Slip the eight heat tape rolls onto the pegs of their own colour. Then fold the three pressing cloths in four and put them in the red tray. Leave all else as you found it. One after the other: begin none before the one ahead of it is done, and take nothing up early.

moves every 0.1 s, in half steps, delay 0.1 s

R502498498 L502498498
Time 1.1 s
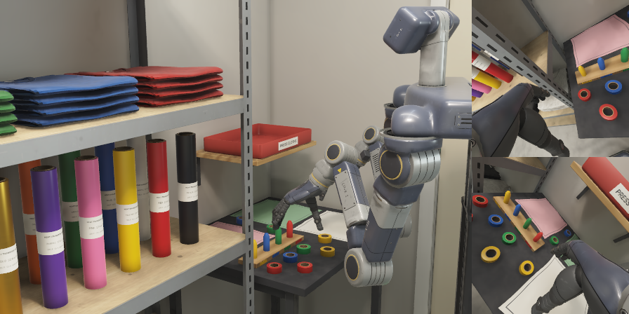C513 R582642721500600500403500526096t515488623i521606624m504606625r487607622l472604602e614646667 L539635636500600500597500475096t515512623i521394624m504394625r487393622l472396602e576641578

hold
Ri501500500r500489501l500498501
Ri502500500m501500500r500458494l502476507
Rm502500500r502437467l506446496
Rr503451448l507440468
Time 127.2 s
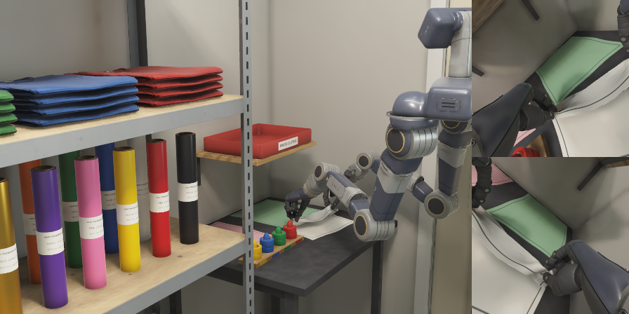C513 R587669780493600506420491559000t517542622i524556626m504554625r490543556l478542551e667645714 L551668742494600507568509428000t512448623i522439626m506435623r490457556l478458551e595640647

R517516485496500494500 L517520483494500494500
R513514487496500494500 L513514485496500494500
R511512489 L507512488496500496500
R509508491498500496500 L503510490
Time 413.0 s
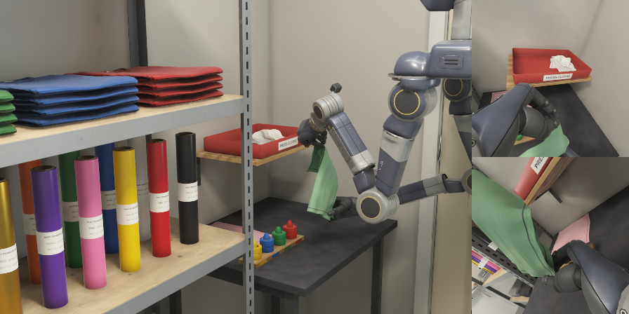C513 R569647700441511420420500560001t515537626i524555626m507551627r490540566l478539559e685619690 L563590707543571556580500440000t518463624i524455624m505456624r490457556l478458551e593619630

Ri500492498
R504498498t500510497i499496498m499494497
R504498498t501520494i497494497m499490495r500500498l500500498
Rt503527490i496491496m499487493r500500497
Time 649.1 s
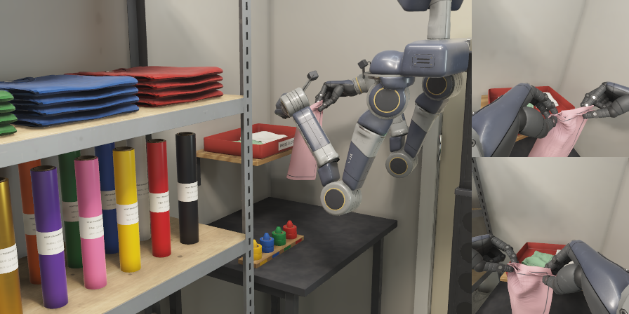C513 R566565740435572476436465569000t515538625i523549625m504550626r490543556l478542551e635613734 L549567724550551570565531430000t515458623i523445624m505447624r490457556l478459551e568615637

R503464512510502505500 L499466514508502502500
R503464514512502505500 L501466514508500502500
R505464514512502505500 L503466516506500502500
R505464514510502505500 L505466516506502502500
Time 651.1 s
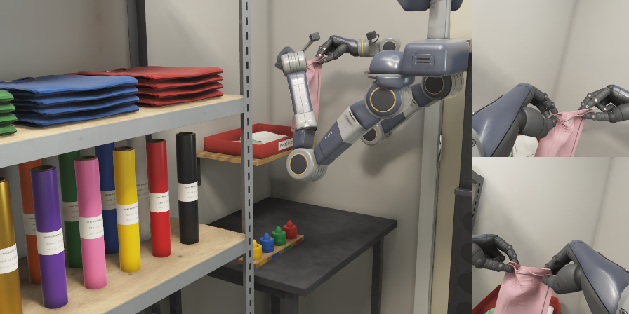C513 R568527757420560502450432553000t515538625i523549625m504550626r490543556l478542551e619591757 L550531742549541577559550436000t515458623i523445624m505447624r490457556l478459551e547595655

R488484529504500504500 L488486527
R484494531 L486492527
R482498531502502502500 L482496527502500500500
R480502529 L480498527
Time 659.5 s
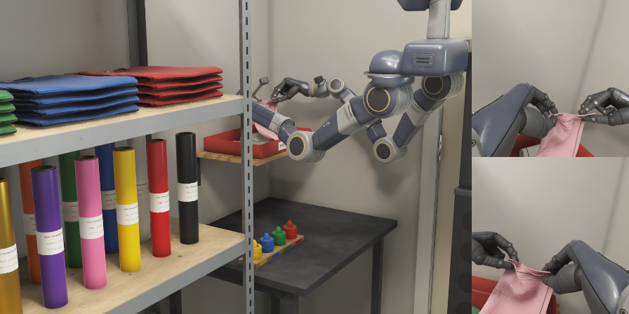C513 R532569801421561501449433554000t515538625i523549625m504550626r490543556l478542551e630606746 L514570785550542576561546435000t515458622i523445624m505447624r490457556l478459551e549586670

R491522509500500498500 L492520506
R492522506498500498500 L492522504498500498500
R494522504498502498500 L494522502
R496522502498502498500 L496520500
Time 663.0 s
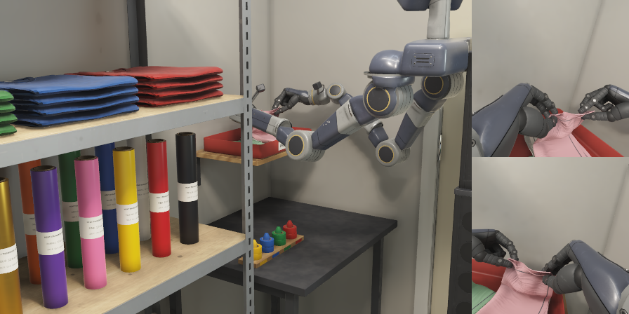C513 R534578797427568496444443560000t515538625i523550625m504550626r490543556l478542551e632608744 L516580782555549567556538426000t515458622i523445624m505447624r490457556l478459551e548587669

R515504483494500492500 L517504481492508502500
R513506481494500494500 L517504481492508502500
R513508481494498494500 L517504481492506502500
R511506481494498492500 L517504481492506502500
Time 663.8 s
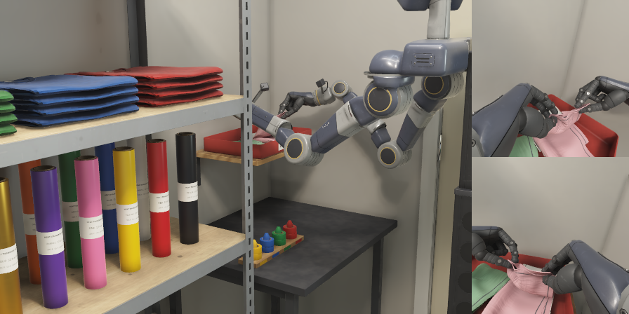C513 R540582790434574488438456566000t515538625i523550625m504550626r490543556l478542551e633609742 L522583774560558555546531417000t515458622i523445624m505447624r490457556l478459551e546588665

R509514485494500494500 L511512485492508502500
R511512487494500494500 L513512485494508502500
R511512487492500493500 L513512485494508504500
R509512487492500493500 L513512487492510504500e492492496
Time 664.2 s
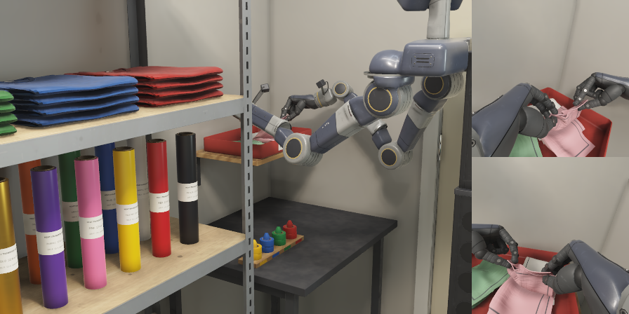C513 R541586788438577484437463568000t515538625i523550625m504550626r490543556l478542551e634610741 L524587772562562548541527413000t515458622i523445624m505447624r490457556l478459551e546588664

R509514487494500492500 L511512489492510502500e492490498
R509516489494500492500 L509514489494508502500e494492500
R509516489494500492500 L509514489496508504500
R507514492494500494500 L509514489494510504500
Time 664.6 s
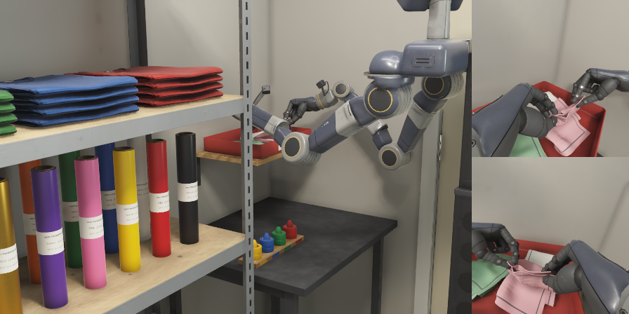C513 R543589785442579480435470570000t515538625i523550625m504550626r490543556l478542551e634610740 L526590769563566541534524409000t515458622i523445624m505447624r490457556l478459551e545587664

R507516490494498494500 L509512489494510502500
R507518492494500492500 L509512489496510504500
R507516492494500492500 L507514490496508504500
R505514492494500494500 L505512492496506502500
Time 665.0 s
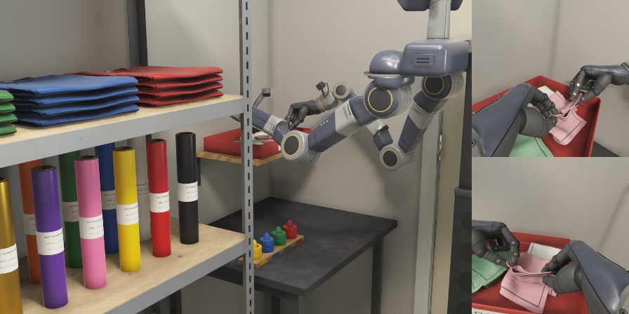C513 R545593784446580475434477571000t515538625i523550625m504550626r490543556l478542551e634611740 L528593767564569534527522406000t515458622i523445624m505447624r490457556l478459551e544586664

R504512494496500496500 L504510494496504502500
R502508496 L504508496496504502500
R502502496500500498500 L502504496
hold
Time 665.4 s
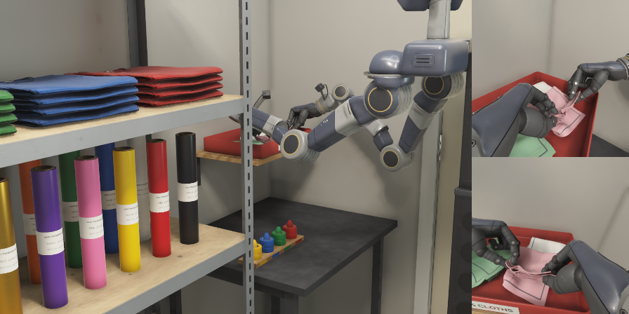C513 R545596783448581473433481572000t515538625i523550625m504550626r490543556l478542551e635611740 L528596766564571530524519405000t515458622i523445624m505447624r490457556l478459551e544585665

hold
hold
hold
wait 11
R500490500 L502490500502498498500
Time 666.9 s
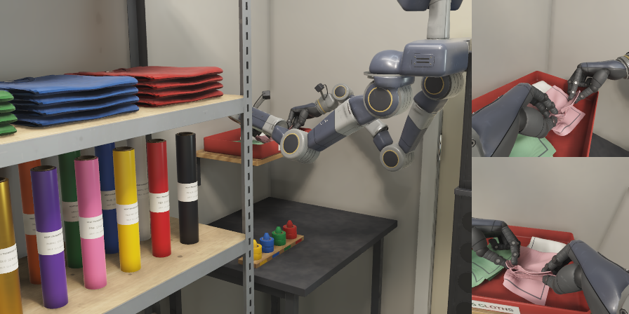C513 R545596783448581473433481572000t515538625i523550625m504550626r490543556l478542551e634611740 L528596766564571530523519405000t515458622i523445624m505447624r490457556l478459551e544585665

R498482502 L500480502502496498500
R498472504 L498472504502492496500
R496466506500500502500 L496466506504490496500
R496462506502500502500 L494464506504490494500
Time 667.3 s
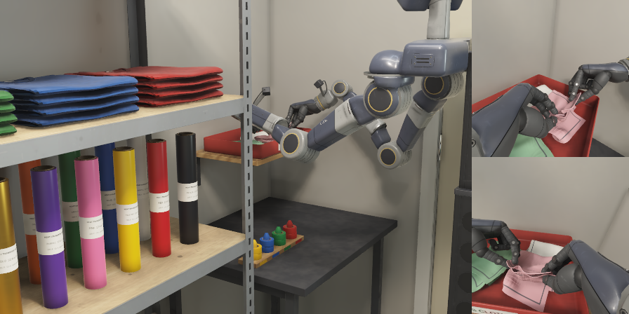C513 R544590784448581473433481572000t515538625i523550625m504550626r490543556l478542551e632609742 L528591768564568535529520406000t515458622i523445624m505447624r490457556l478459551e544585665

R496462506502500502500 L496464506504490494500
R496462504502500502500 L498464504506490496500
R498462504502500504500 L498466500506490496500
R500462502504500504500 L500466498506490494500
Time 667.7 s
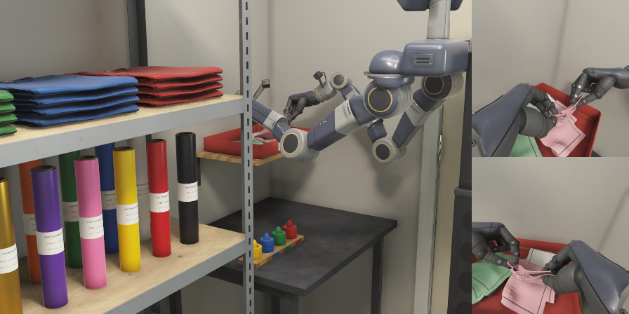C513 R543583785447581474433478571000t515538625i523550625m504550626r490543556l478542551e629605746 L526583770564564542537522410000t515458622i523445624m505447624r490457556l478459551e544585665

R502462502504500504500 L502466496506490494500
R502460502504500504500 L502466496506490494500
R502458502504500504500 L502466498506490494500
R504458502504500504500 L504468500506490494500
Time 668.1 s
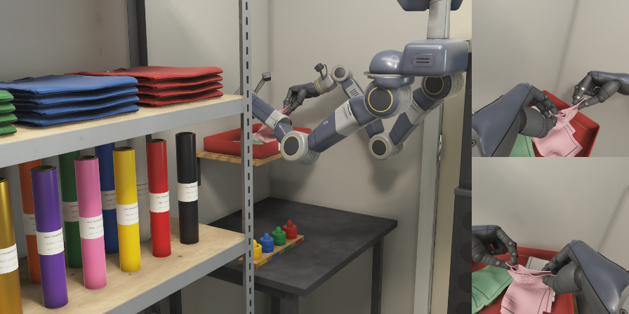C513 R543574786444580477434474571000t515538625i523550625m504550626r490543556l478542551e626602749 L526576770564559549545523414000t515458622i523445624m505447624r490457556l478459551e544586664

R506460500504500504500e493482520 L504468500506490494500
R508460498504500504500 L506466498506490496500
R510462495502500504500 L508466498506490496500
R512462493502500504500 L508466496506492496500e498502494
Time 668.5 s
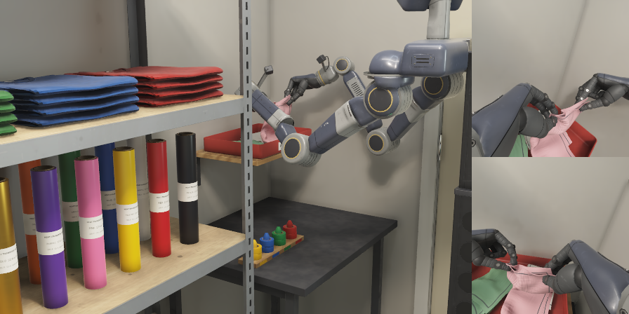C513 R544566787442579479435471570000t515538625i523550625m504550626r490543556l478542551e625599752 L527569770562555556552525419000t515458622i523445624m505447624r490457556l478459551e545588663

R514464493504500504500 L510468493506492496500e496502492
R514464493504500504500 L511464491506492496500
R514466493504500504500 L511464491506494496500
R513462491504500504500 L513464489506494496500
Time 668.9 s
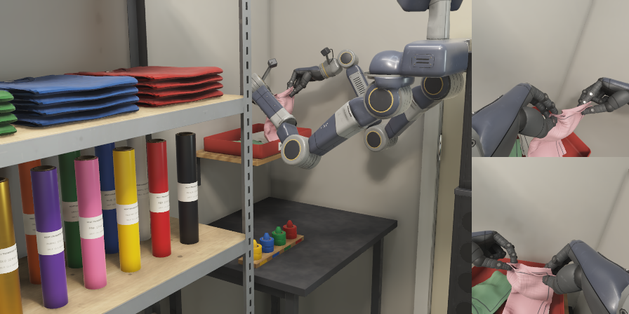C513 R547558786440578482436467569000t515538625i523550625m504550626r490543556l478542551e623596755 L529561769560550562558526423000t515458622i523445624m505447624r490457556l478459551e544589662

R513462491504500504500 L515466487506492496500
R511462491504500504500 L515466487506492498500
R513462491504500504500 L515466487506494498500
R515466489 L517468487504496498500
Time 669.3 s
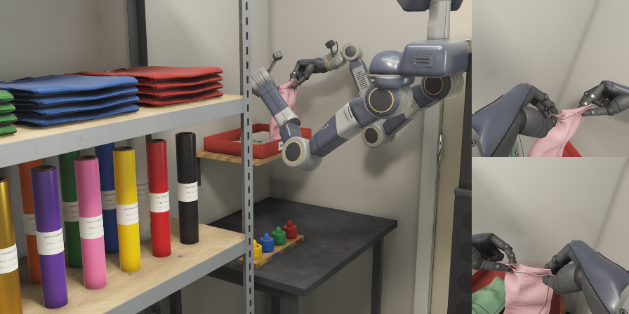C513 R549550784438577484437463568000t515538625i523550625m504550626r490543556l478542551e621593757 L532554767558546567562528427000t515458622i523445624m505447624r490457556l478459551e545590661

R517468487502500502500 L519470485
R519468483502500504500 L519470483500498500500
R519468481 L519468483500496500500
R517472483502498502500 L517472485
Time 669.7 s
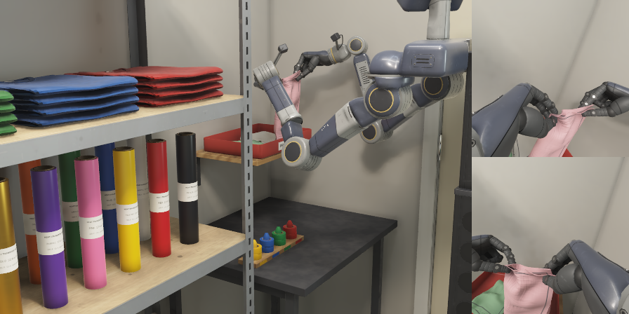C513 R553544781437576485437461568000t515538625i523550625m504550626r490543556l478542551e620590759 L535547764557545569564528429000t515458622i523445624m505447624r490457556l478459551e544590661

R513474485 L515476487500498500500
R511480487 L513482489
R509488489502500500500 L511486491
R506492494 L506492494
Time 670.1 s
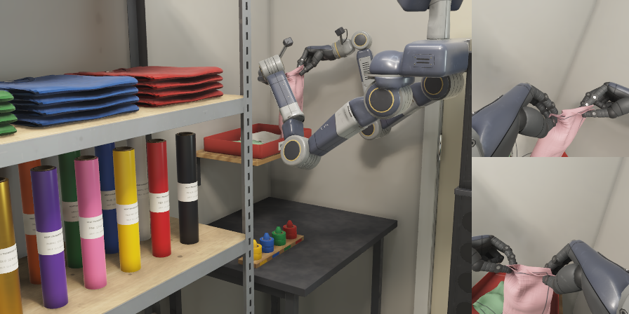C513 R555540779436576486437460567000t515538625i523550625m504550626r490543556l478542551e619587760 L538543762556545569565528429000t515458622i523445624m505447624r490457556l478459551e544589661

hold
hold
L502498498
hold
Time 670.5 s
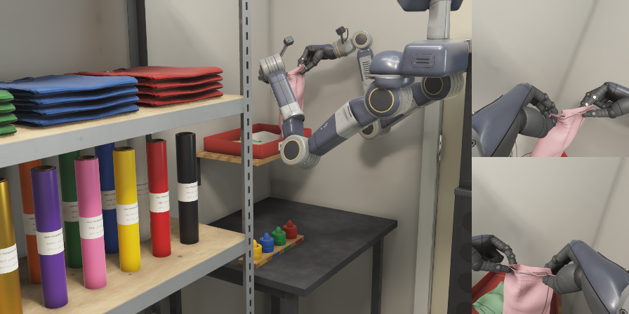C513 R555539779436576486437460567000t515538625i523550625m504550626r490543556l478542551e619587760 L538543762556545569565528429000t515458622i523445624m505447624r490457556l478459551e544589661

hold
hold
hold
L502500498500498500500
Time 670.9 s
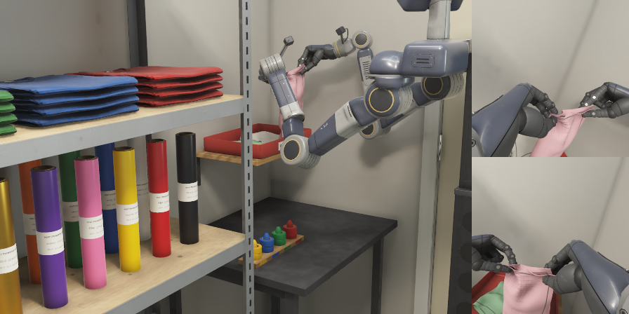C513 R555539779436576486437460566000t515538625i523550625m504550626r490543556l478542551e619587760 L538543762556545569565528429000t515458622i523445624m505447624r490457556l478459551e544588661

hold
hold
hold
L502498496
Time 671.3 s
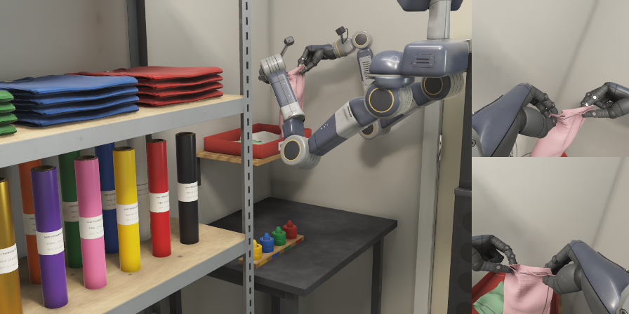C513 R555539779436576486437460566000t515538625i523550625m504550626r490543556l478542551e619587760 L538543762555545570566528430000t515458622i523445624m505447624r490457556l478459551e544589661

hold
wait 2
L502498498
hold
hold
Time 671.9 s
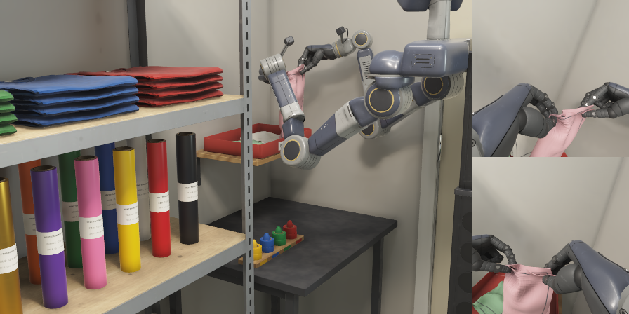C513 R555539779436576486437460566000t515538625i523550625m504550626r490543556l478542551e619587760 L538543762555545570566528430000t515458622i523445624m505447624r490457556l478459551e544589661

R500494498500500502500 L500494500
R496486500 L496486500502500502500
R492478504502500502500 L492478502
R490474507 L490474507502500502500
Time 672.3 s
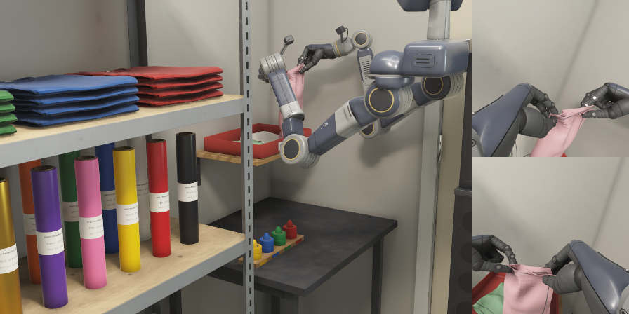C513 R554537779436575486438459566000t515538625i523550625m504550626r490543556l478542551e618585761 L537541763555545570565529430000t515458622i523445624m505447624r490457556l478459551e543587662

R487474509502500502500 L487472509502500504500
R485476509502500504500 L483474511504500504500
R481482511 L481482515
R479490515502500502500 L479490517502500502500
